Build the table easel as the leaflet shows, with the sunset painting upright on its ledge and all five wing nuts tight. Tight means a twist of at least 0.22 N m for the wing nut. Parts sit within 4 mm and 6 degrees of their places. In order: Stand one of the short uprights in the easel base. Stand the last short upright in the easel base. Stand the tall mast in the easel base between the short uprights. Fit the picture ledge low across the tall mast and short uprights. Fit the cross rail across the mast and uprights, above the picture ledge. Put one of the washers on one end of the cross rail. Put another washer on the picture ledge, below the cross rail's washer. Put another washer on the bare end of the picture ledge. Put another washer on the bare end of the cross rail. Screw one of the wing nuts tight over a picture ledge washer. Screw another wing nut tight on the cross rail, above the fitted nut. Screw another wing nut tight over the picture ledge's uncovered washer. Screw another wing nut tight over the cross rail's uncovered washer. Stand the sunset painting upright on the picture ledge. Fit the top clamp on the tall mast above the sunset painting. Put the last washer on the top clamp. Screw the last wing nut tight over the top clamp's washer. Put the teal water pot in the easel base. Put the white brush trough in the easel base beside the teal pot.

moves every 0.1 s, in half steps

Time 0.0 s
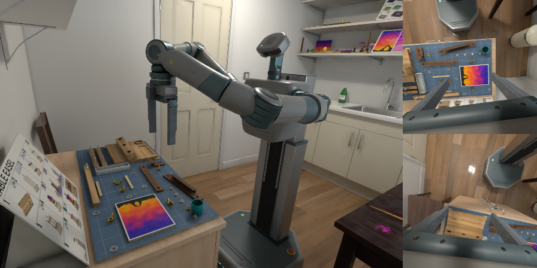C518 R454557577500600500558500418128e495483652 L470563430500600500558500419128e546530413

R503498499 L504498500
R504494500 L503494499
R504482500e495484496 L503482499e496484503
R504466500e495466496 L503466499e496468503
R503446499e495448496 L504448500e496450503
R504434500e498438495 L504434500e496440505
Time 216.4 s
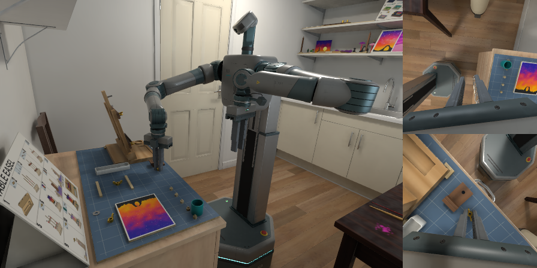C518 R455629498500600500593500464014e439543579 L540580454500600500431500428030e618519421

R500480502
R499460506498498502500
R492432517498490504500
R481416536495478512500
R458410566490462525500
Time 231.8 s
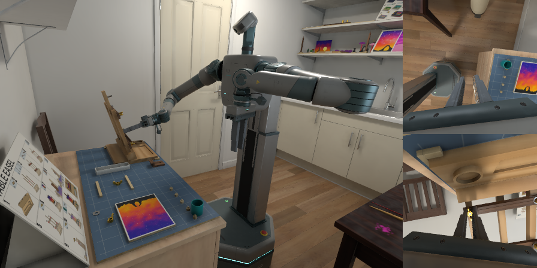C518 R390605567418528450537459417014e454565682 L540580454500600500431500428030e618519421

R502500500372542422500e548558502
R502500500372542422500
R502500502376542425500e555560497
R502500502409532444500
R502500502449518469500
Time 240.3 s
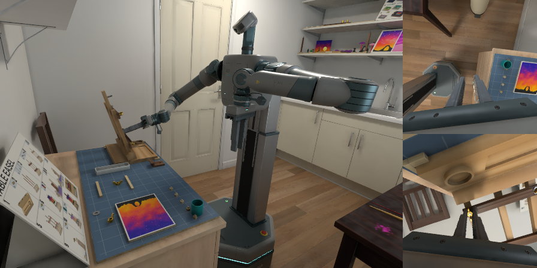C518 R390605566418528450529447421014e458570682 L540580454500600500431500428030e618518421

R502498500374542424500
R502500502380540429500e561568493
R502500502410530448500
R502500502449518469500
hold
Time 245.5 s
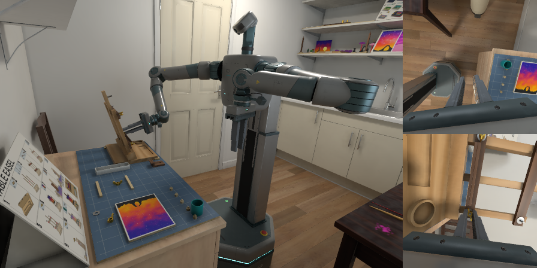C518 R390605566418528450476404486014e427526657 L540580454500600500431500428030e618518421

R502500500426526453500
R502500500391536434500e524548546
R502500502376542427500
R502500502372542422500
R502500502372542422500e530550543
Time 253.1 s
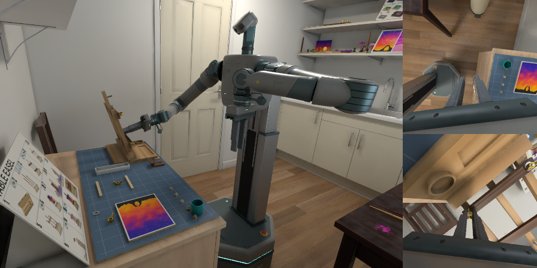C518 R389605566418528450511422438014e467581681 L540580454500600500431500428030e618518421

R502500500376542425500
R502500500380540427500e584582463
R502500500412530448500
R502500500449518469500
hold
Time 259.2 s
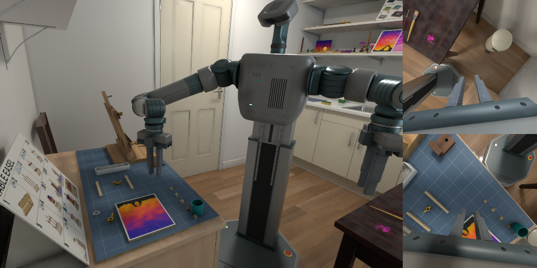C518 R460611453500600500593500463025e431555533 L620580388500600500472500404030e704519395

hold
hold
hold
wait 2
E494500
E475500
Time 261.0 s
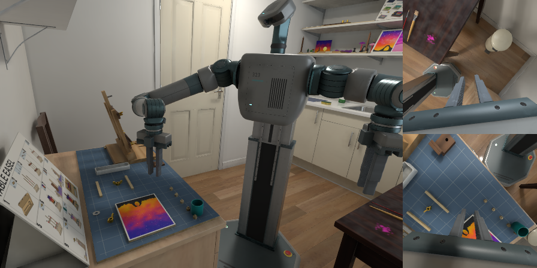C518 R459611452500600500593500463025e431555533 L619580388500600500472500404030e704519395

R453502422
R434504391
R423504366
R419502354
R420500352
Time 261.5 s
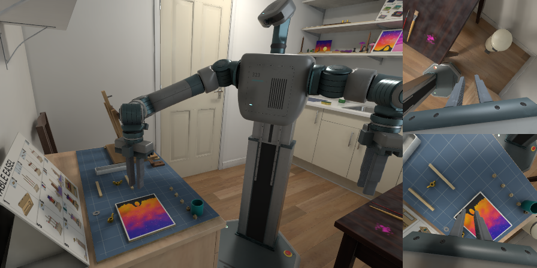C518 R445612429501600501593499463025e434555515 L619580388500600500472500404030e704519395

R421500355
R432500371
R443502394
R463510430
R479518463
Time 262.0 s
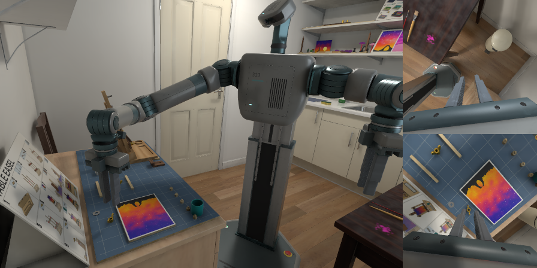C518 R433613406501600501593499463025e441551491 L620580388500600500472500404030e704519395

R489518488
hold
hold
R499500502
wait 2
R499514502
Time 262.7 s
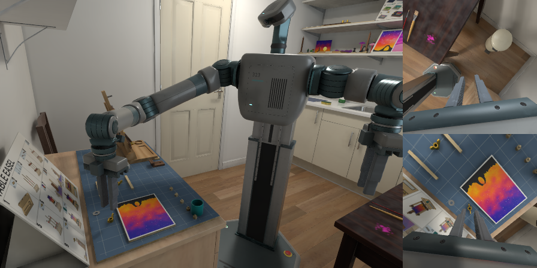C518 R433615405500600500593500463025e442552490 L620580388500600500472500404030e704519395

R499530502
R499550502
R499560502
R501556504499500502500e511520498
R501544503e510514497
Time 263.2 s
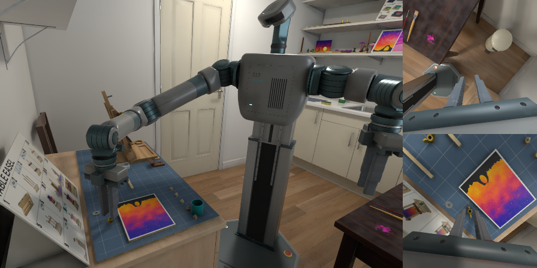C518 R432624405500600500593500463025e444556489 L620580388500600500472500404030e704519395

R501528503
R499518502
R499510502
R499504502
R501502503
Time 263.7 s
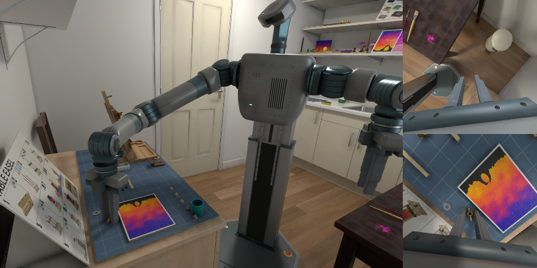C518 R432629405499600500593501463025e445557489 L620580388500600500472500404030e704518395

hold
R501498503500500500475
R499498502
hold
hold
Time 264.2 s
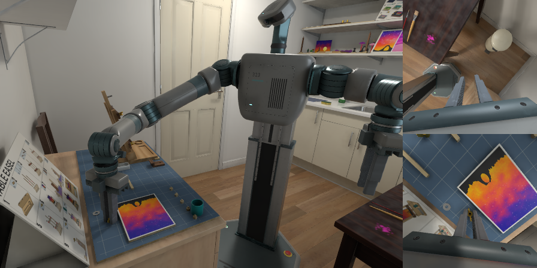C518 R432629405499600500593501463014e445557489 L620580388500600500472500404030e704518395

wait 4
R499496504
hold
hold
hold
R501498503
hold
hold
R501484503
R501468509
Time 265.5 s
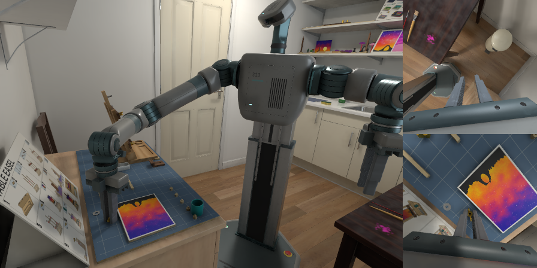C518 R432628405499600500593501463014e445557489 L620580388500600500472500404030e704518395

R502456532498504499500
R505456567500510500500
R504454607501514498500
R504450637501516498500
R503446653501516498500e447484643
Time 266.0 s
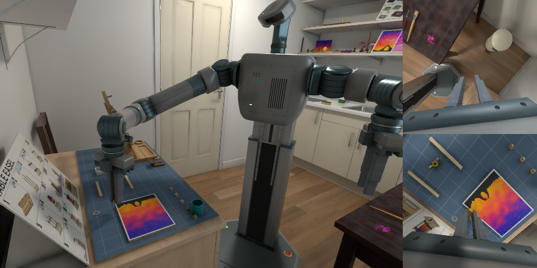C518 R433618422499600499590501456014e438556504 L620580388500600500472500404030e704518395

R502446661501514498500
R499446663501514498500
R496446661500514500500
R490444659496516505500
R485444660494516511500
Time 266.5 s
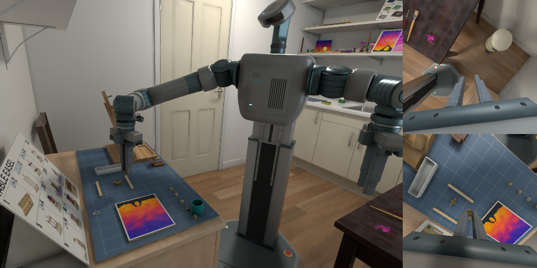C518 R432608454496600497585502447014e429550537 L619580388500600500472500404030e704519395

R484444659490514516500
R480444658487514519500
R476444657484514522500
R470444655483516524500
R468444650481514525500
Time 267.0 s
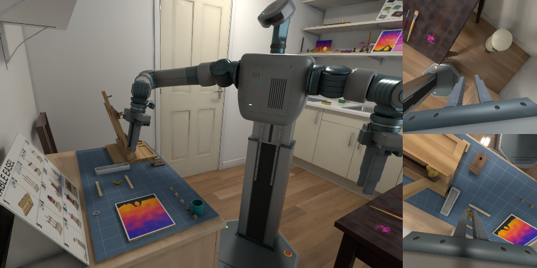C518 R427597485480597488578508438014e430528574 L619580388500600500472500404030e704519395

R468444643480514527500e567306652
R465444640478512528500e588304638
R460444641475514530500e607316625
R455442643473514531500e626334619
R452440646469514534500e643366614
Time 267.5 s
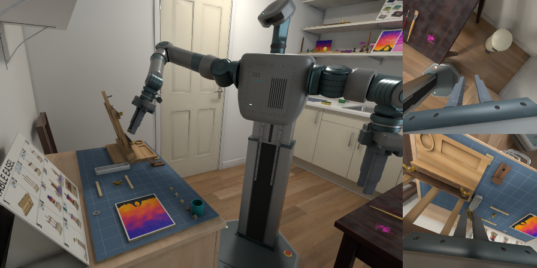C518 R418586514459588475569513429014e448489603 L619580388500600500472500404030e704519395

R448438647467514535500e656410619
R444438646466512539500
R438436646463512540500e674502623
R434438644460512541500e672536614
R430442637459512541500e659568599
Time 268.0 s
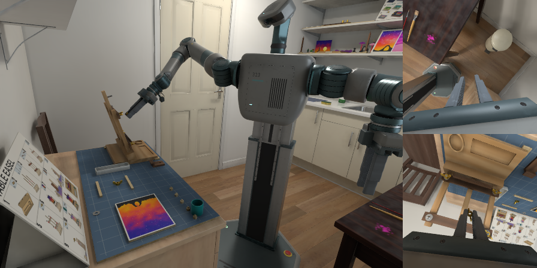C518 R405573543434564460559510420014e482480627 L619580388500600500472500404030e704519395

R430446624459510541500e647604588
R428450611461510540500e631640574
R428456594462508538500e612668557
R432466574466508531500e583672535 Le500502500
R443482544476504521500e540636514
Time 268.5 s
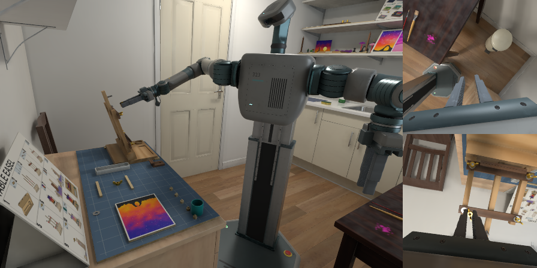C518 R391564563419533451552502415014e508507642 L619580388500600500472500404030e704519395

R457492519485504512500e509580503
Re492532497
R490498499
R498496499
hold
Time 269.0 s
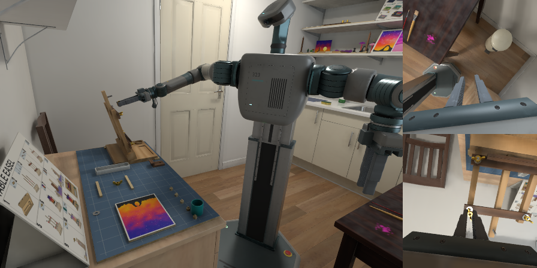C518 R386563564418528451551500414014e509517642 L619580388500600500472500404030e703519395

hold
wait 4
R502500501
hold
hold
hold
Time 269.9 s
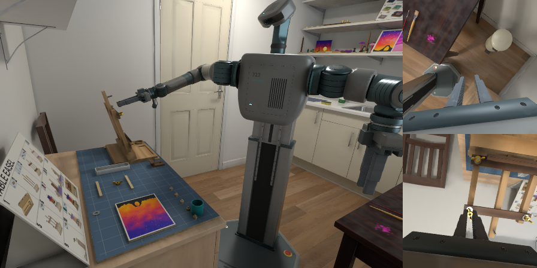C518 R386564564418528451551500414014e508517642 L619580388500600500472500404030e703519395

R496498499498498499500
R491498497
R486500493
R482504490
R484504490
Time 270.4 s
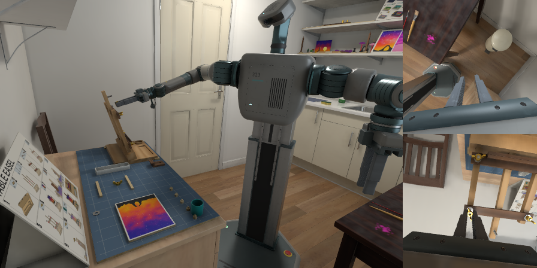C518 R384564563418528450552499415014e506518642 L619580388500600500472500404030e703519395

R488502492
hold
R498500499
hold
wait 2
R498498499501500503500
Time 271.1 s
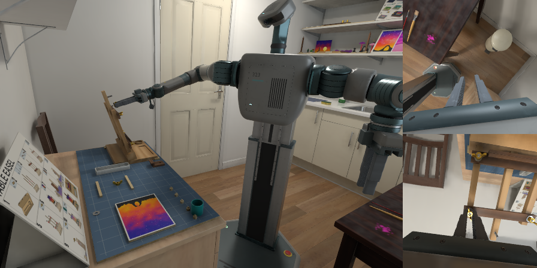C518 R382565562418528450552499415014e504518641 L619580388500600500472500404030e703519395

R496500499
R491500497
R489502494
R487502494
R490502492
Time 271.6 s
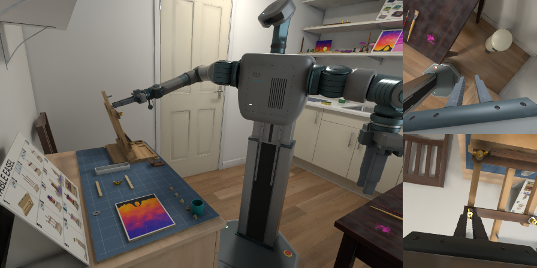C518 R381565561418527450552500415014e502519640 L619580388500600500472500404030e703519395

hold
R498500499
hold
hold
hold
R502500501460514476500
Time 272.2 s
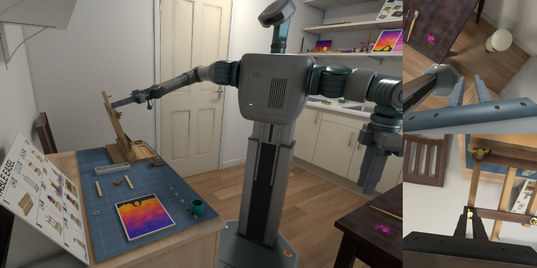C518 R380565561418527450552500414014e501519640 L619580388500600500472500404030e703519395

R502500501420528449500
R504500501387538430500
R504498501376542424500
R504498501372542423500e513528500
R504498501370544422500
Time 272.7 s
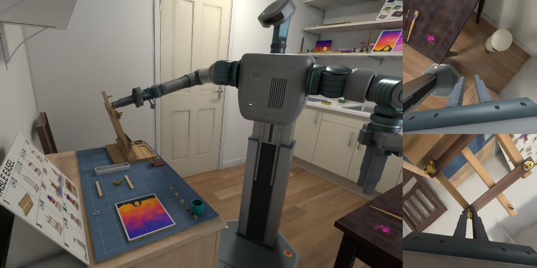C518 R380565561418528451510421439014e503524640 L619580388500600500472500404030e703519395

R503498499370544422500
R503498499372544423500e510534497
R503496499372544424500
R502496501372542424500
R502496501373542425500
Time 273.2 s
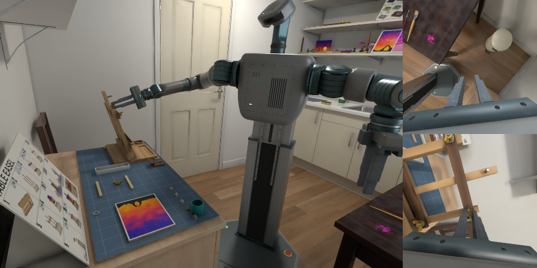C518 R380565561418528451454416529014e506532640 L619580388500600500472500404030e703519395

R502496501378540429500
R502496501412530449500
R502496501451516471500
R502496501482506490500
hold
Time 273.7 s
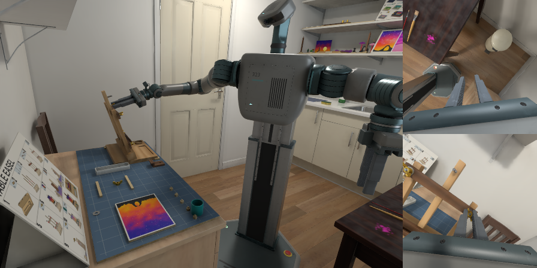C518 R380565561418528450443455569014e508540638 L619580388500600500472500404030e703519395

hold
hold
R502498501499500502532
hold
hold
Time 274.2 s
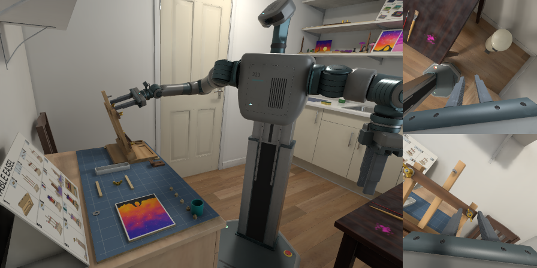C518 R380565560418528450443455569046e508541638 L619580388500600500472500404030e703519395

hold
R504498506518494510500
R509496510554482533500
R517494512593470555500
R523492514616462569500
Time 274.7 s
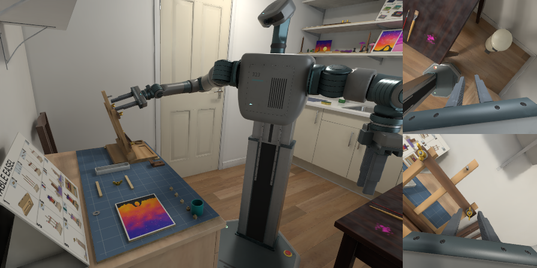C518 R381565562418528451449426544046e508536639 L619580388500600500472500404030e703519395

R525490515625458574500
R521492513626456577500
R514494509626456577500
R507498504626456577500
R504498501627458575500
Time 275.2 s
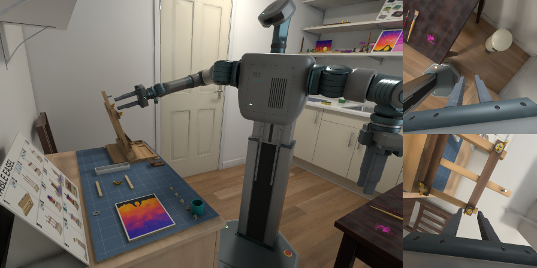C518 R385563564418527450498411454046e510526642 L619580388500600500472500404030e703519395

R502500501625458574500
R502498501625458574500
R502498501624458576500
R502498501626458577500
R502498501626458577500e489466501
